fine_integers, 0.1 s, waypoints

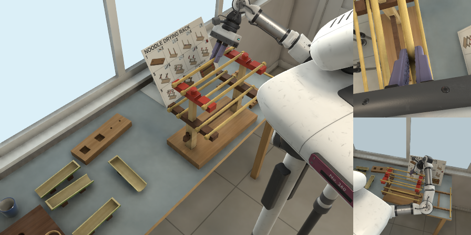R 704 -17 340, -17 55 -82, 96 29 0, 11. Base. Camera -159 610 1100, 61 -32 -72, -47 -88 0
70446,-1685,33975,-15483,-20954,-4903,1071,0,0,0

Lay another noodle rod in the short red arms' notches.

70444,-1639,32956,-15516,-20954,-4937,0,-8,18,-1
